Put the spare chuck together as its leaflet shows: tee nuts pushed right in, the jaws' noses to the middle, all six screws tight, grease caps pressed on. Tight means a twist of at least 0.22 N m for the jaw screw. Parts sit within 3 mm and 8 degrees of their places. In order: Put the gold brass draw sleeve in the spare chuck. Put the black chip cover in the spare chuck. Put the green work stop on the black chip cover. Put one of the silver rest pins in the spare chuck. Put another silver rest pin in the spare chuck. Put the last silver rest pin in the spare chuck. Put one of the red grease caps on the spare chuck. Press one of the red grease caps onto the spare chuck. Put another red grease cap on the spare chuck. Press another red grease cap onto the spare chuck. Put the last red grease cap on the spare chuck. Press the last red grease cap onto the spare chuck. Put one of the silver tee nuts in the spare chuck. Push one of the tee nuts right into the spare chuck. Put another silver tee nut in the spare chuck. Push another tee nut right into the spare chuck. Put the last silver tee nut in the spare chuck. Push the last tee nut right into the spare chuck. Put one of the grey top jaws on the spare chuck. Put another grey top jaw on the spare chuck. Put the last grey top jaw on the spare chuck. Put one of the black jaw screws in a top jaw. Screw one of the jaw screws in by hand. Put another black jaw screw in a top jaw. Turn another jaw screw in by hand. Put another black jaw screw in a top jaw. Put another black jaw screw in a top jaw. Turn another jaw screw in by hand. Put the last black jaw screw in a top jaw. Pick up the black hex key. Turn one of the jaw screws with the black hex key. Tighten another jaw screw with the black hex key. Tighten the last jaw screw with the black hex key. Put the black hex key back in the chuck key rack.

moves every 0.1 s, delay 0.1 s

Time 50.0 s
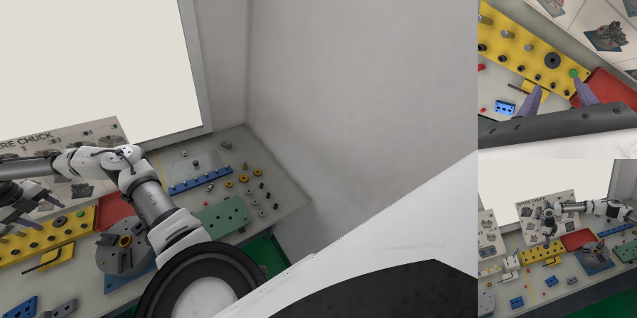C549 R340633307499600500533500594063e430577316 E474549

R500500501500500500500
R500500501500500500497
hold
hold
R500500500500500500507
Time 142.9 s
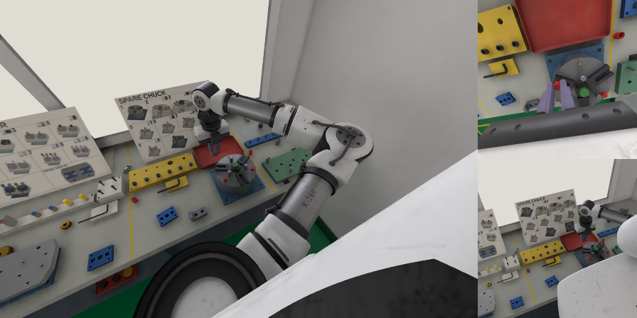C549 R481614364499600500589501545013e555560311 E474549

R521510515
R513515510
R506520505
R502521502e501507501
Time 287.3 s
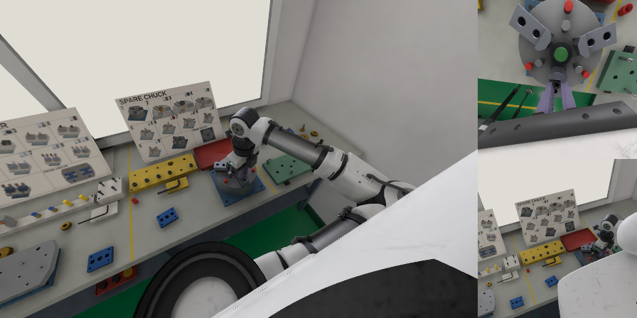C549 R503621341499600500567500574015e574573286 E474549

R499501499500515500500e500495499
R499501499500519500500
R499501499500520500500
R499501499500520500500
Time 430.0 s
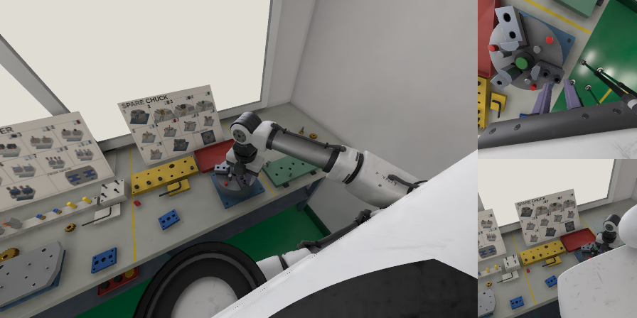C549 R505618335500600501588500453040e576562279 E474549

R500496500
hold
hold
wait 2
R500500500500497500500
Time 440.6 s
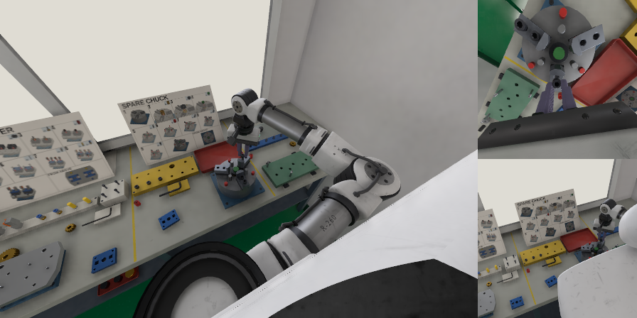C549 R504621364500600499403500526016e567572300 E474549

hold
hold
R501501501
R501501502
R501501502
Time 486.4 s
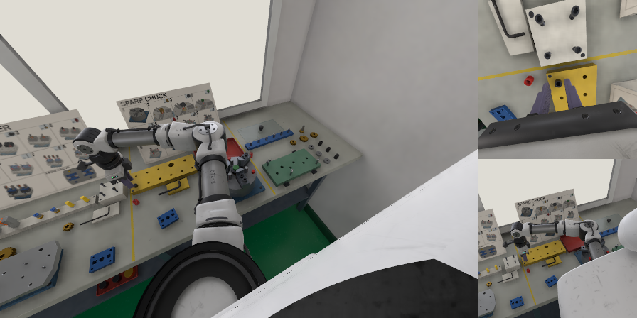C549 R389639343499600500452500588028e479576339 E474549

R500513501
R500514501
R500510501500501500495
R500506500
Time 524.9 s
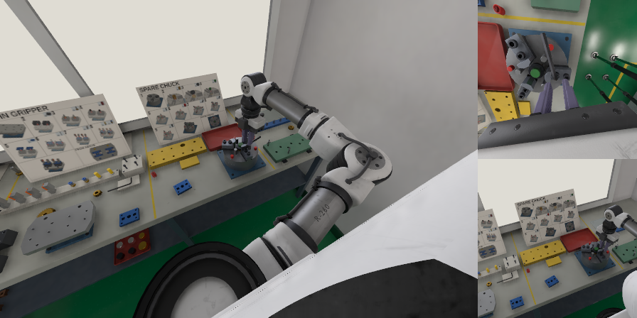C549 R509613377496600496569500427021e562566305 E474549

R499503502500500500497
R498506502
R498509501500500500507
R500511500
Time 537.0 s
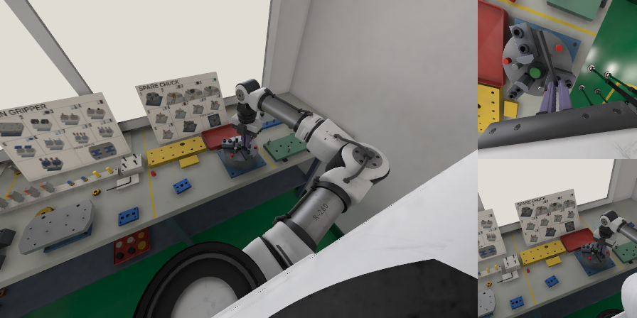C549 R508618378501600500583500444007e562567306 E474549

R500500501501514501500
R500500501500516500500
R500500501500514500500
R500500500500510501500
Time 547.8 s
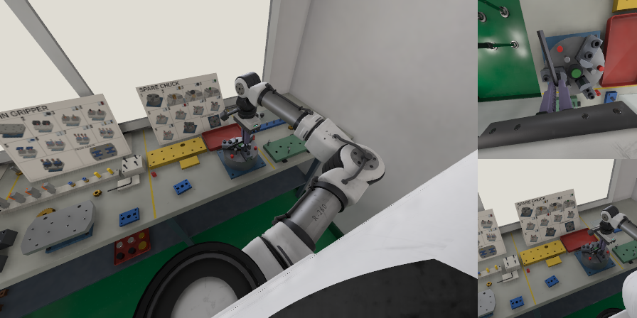C549 R506613377499600499440500580007e560569307 E474549

R489500508500481500500
R487501509500481500500
R485500510501481500500
R485500510501481500500e488498511
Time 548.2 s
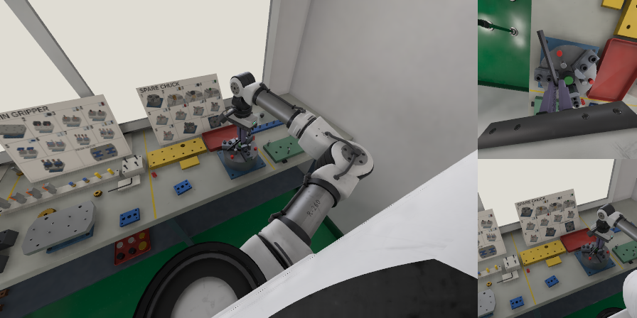C549 R501614381500600499420501560007e556570312 E474549

R485500510500480500500
R485499510500480500500
R485499510500481500500
R486500509500481500500
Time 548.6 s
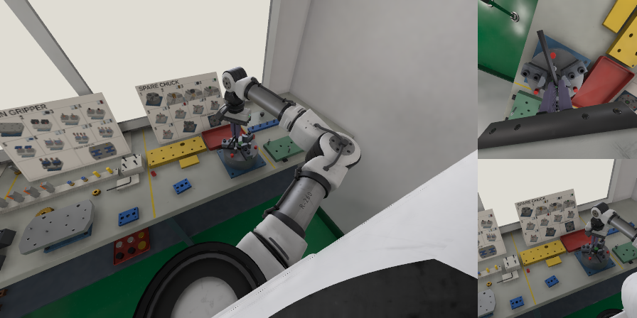C549 R495612385500600499406500535007e551568317 E474549

R489500508500481500500e490498508
R491500507501481500500
R493501505501481501500
R495504503500482501500
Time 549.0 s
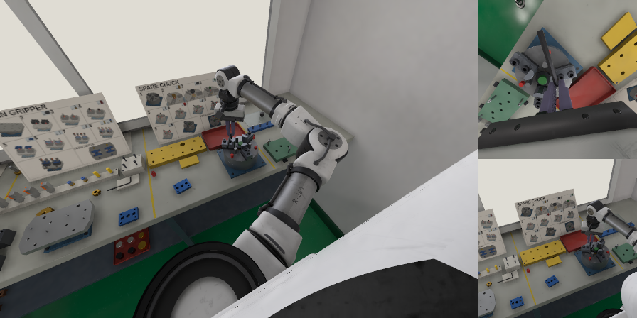C549 R491612388500600499400500507007e547568320 E474549

R498505502500489500500
R499504500
R500502499500499500500
hold
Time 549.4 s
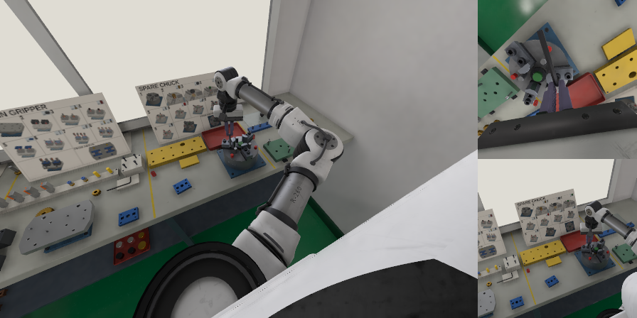C549 R490613389500600500400500494007e547569320 E474549

hold
hold
R499502501
R499503501
R500504501
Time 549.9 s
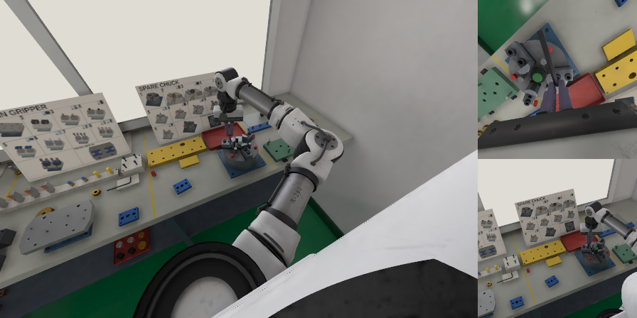C549 R490614389500600499400500493007e547570321 E474549

R500504501
R500504500
R500504500
R500503500
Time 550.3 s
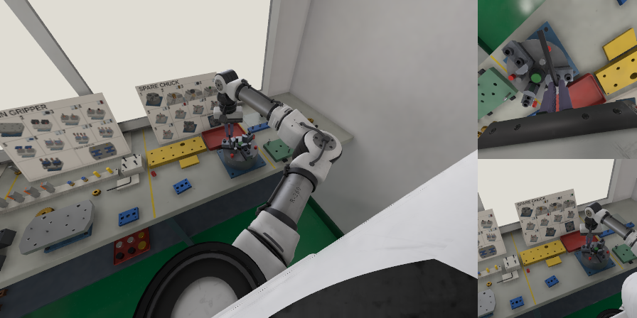C549 R490616389500600499400500493007e547570321 E474549

R500503500e500497500
hold
hold
hold
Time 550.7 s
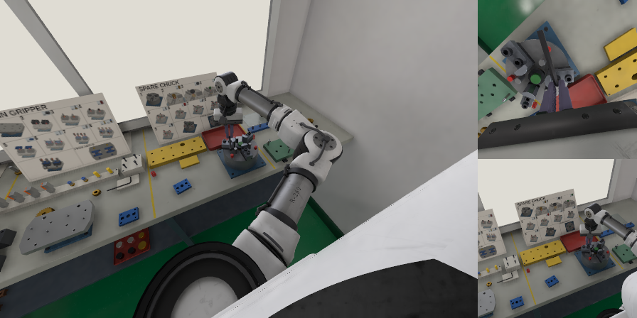C549 R490617389500600499400500494007e547570321 E474549

R501501500
R502502500
R501502500
R501501500
hold
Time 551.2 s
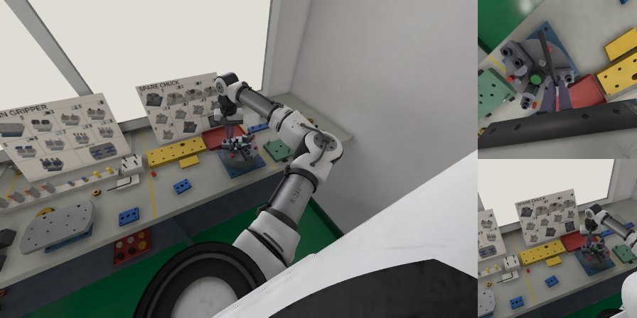C549 R490617389500600500400500493007e547570320 E474549

hold
R501501500500511499500
R501501500500523499500
R501501500499536500500
R501501500499545500500e500497500
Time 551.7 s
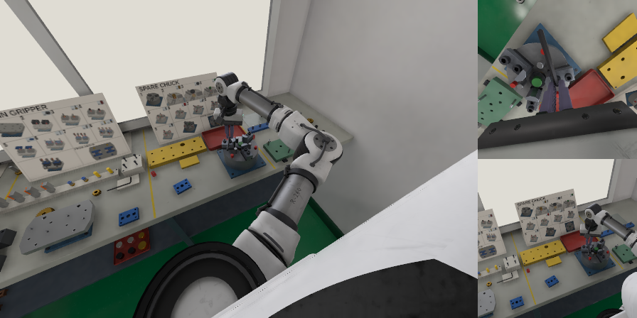C549 R490617389499600499403500523007e547571320 E474549

R500501500500551499500
R500501500500552499500
R500501500500552500500e500498500
R500501500499551500500
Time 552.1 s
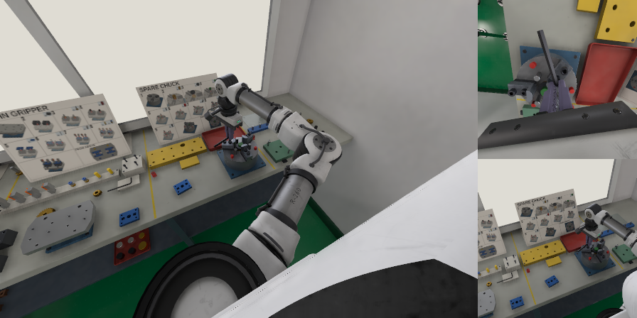C549 R490618389499600500452500588007e547571320 E474549

R500501500500551500500e500496500
R500501500500551500500
R500501500500552500500e500498499
R500501500500552500500
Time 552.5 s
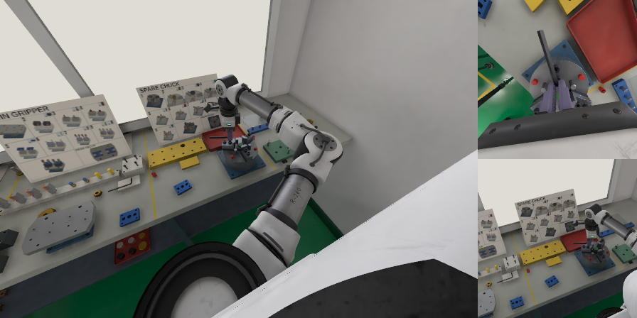C549 R490618390499600500515500599007e547569320 E474549

R500501501500551500500e500498500
R500500501500551500500
R500501500500552500500e501496500
R500500500500552500500
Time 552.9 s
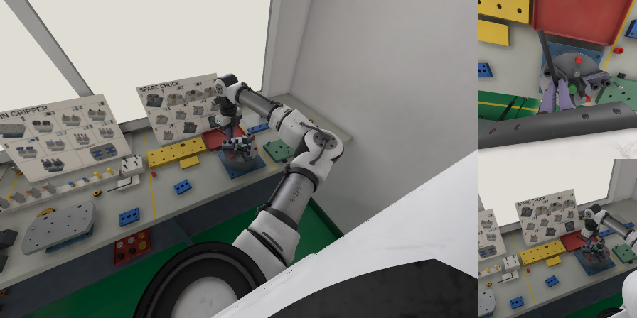C549 R490619390500600500578500562007e547570320 E474549

R500500501500551500500e501496499
R500500501501551500500
R500500501501551500500e501496498
R500500501501552500500
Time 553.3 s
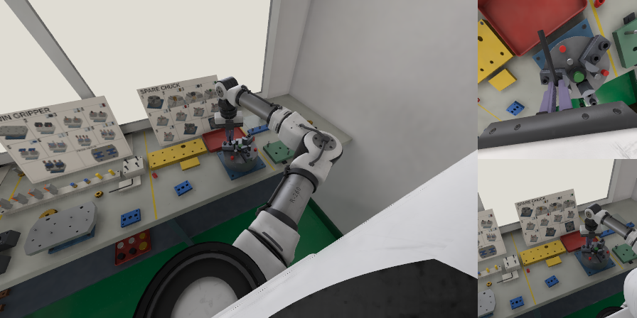C549 R490620390500600500600500493007e547569320 E474549

R501500501500552500500e500496499
R501500501500551500500
R501500500500551500500e500495499
R501500500501552499500
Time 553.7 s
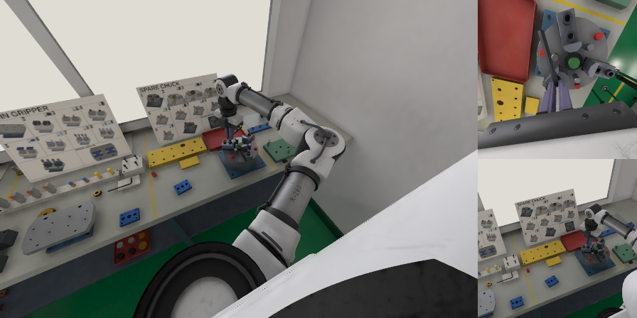C549 R490618390500600500568500427007e547566320 E474549

R501500501500552499500e500494499
R502500501500552500500
R502500500500551500500e500494499
R502500500500550499500
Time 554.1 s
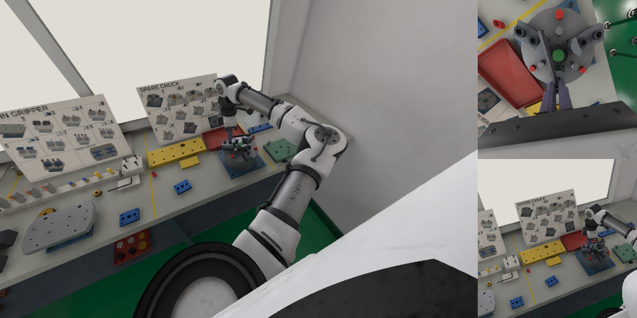C549 R491618390500600500500500400007e547565320 E474549

R501500501500541499500
R501500501500530499500
R501500500500516499500
R502500500501506499500
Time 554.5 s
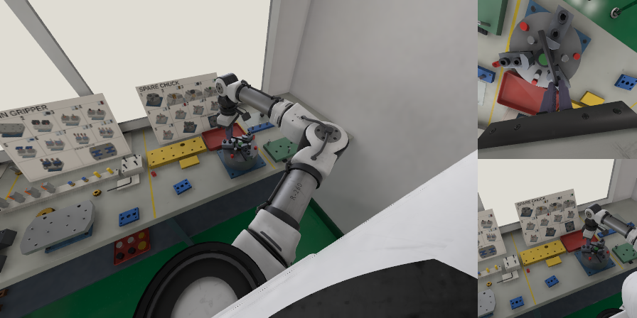C549 R490618389500600499456499410007e547563320 E474549

hold
hold
R501500500500497500500
R501499500500495500500
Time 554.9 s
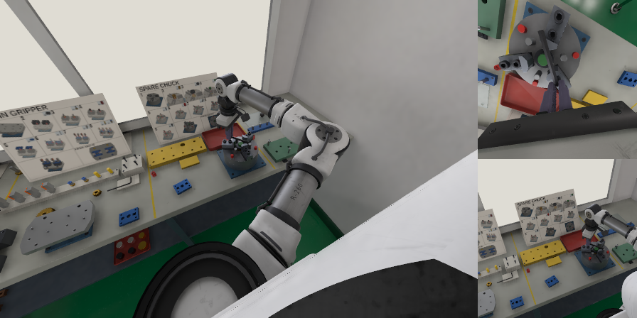C549 R491618389500600500457500410007e547564319 E474549

R501497500500495499500e499495500
R501495501
R501493501
R501494500500500500500
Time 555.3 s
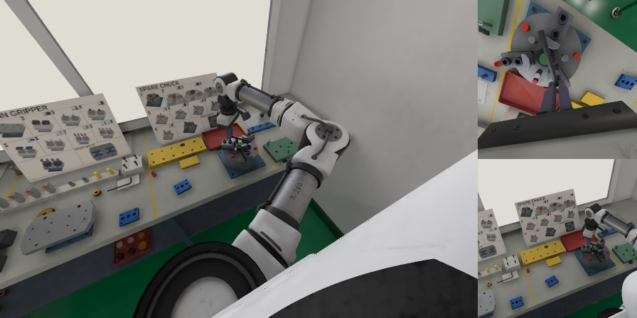C549 R491617389501600500460500408007e547562319 E474549

hold
hold
hold
hold
R500500500500490500500
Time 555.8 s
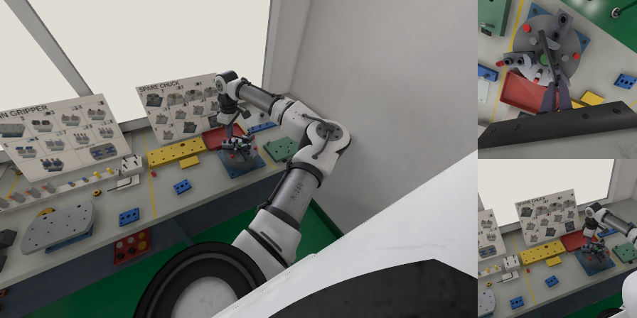C549 R491616389501600500460500408007e547562319 E474549

R500500500500477500500
R500500500500464500500e499502501
R500500500500455500500
R500499500500450500500e500503501
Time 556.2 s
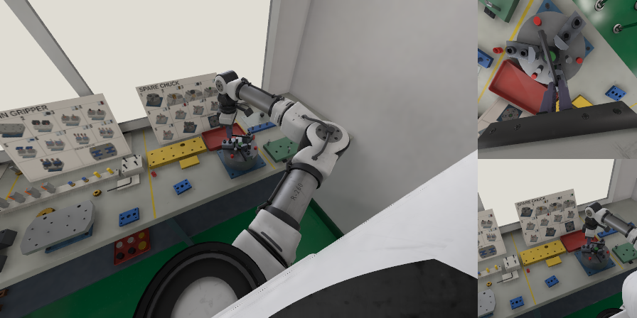C549 R491615390501600500498500400007e547563319 E474549

R500500500500449500500
R500500500500449500500e499503501
R500501500500449500500
R500500500500449500500e500503501
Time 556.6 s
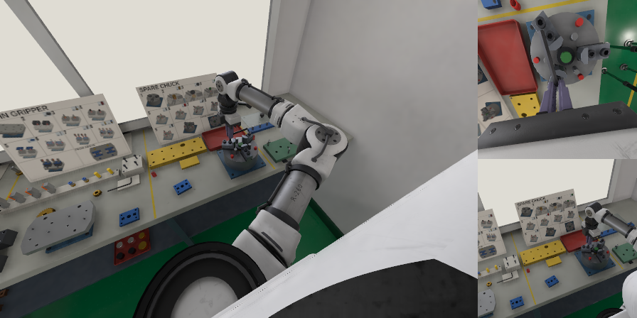C549 R491615390500600501566500425007e547565320 E474549

R500500500500448500500
R500500500500448499500
R500501500500449500500e499503501
R499500500500449500500
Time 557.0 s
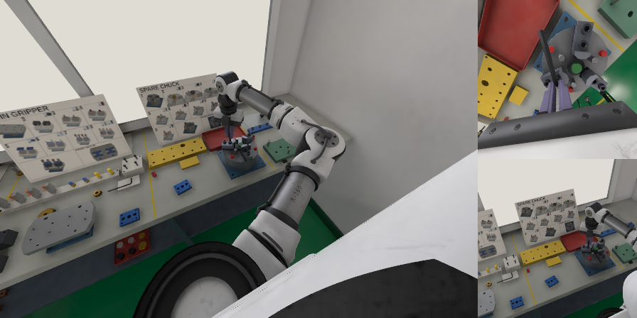C549 R490617390500600500599500490007e547568320 E474549

R500499500500449500500e500501500
R500499500500448500500
R500500500500448500500e500502500
R500501500500449500500
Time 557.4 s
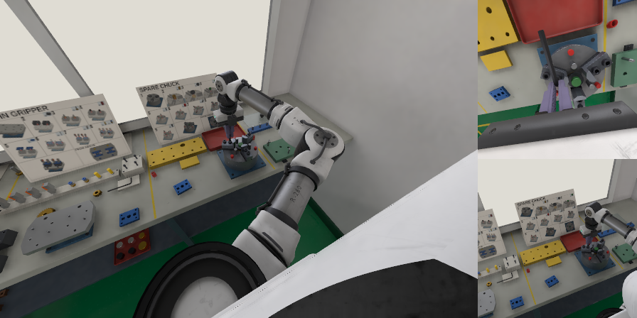C549 R490616390499600500580501560007e547569320 E474549

R500500500500449500500e500501500
R500499500501449500500
R500500500501449500500
R500500500500448500500e500502500
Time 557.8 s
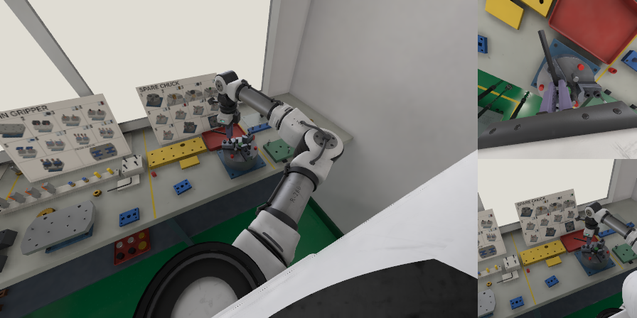C549 R489616390499600500518500598007e547570320 E474549

R500500500500448500500
R500499500500449500500e500500500
R500500500500449500500
R500500501500449500500e499500500
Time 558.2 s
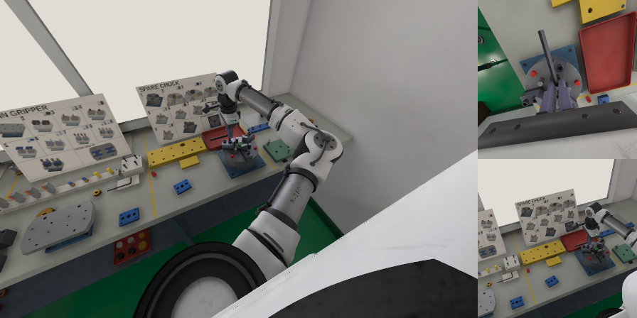C549 R490616389499600499439500579007e547570321 E474549

R500501500500448500500
R500500500500448500500e500501500
R500499500500450500500
R500500500500459500500
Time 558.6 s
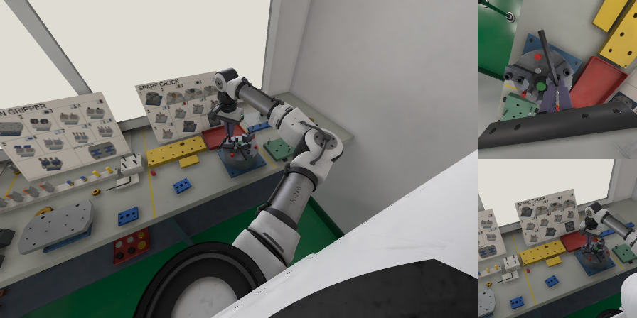C549 R490615389500600499401500517007e547570321 E474549

R500501500500470500500e501501500
R500500500500484500500
hold
hold
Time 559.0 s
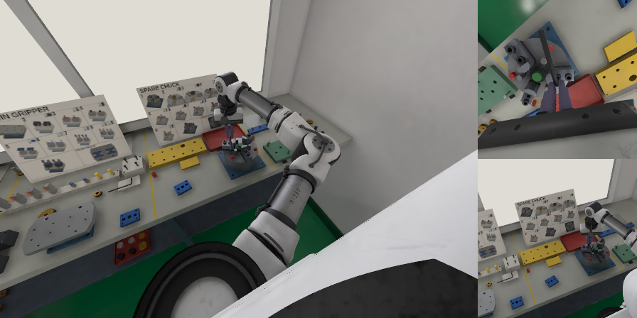C549 R490618389500600499401500489007e547573321 E474549

R500499500500500500500
R500499500
R500500500
R499502501
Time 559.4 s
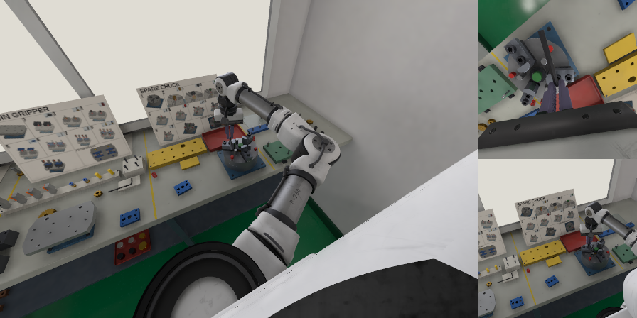C549 R490617389500600499401500488007e547573321 E474549

R499503501
R499503500
R500503500
hold
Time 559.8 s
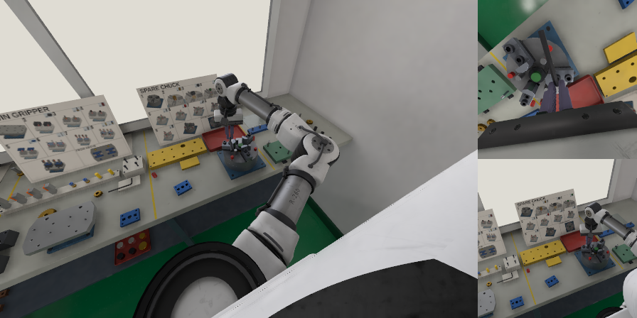C549 R490619389500600499401500489007e547573321 E474549

R500502500
hold
hold
hold
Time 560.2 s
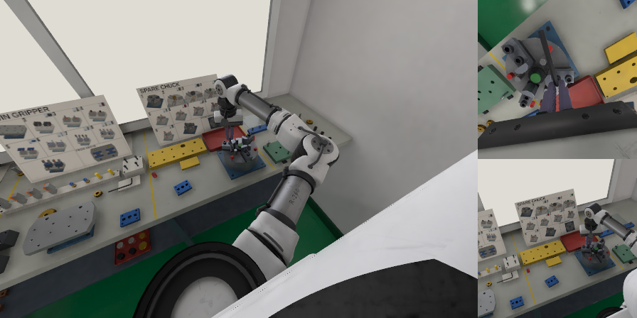C549 R490619389500600499401500489007e547574321 E474549

hold
R501501500
R501503500
R501503500
hold
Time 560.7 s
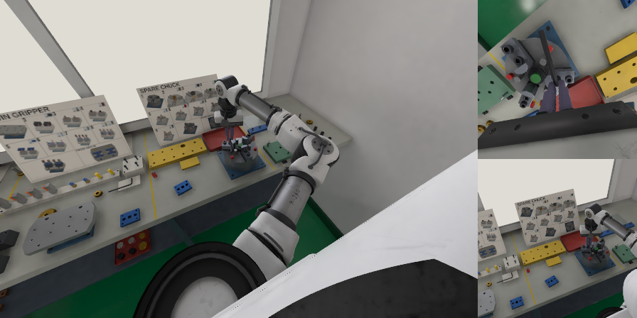C549 R490620389500600499401500489007e547574321 E474549

hold
R501500500500510500500
R501500500500523500500
R500500500500536500500e500498500
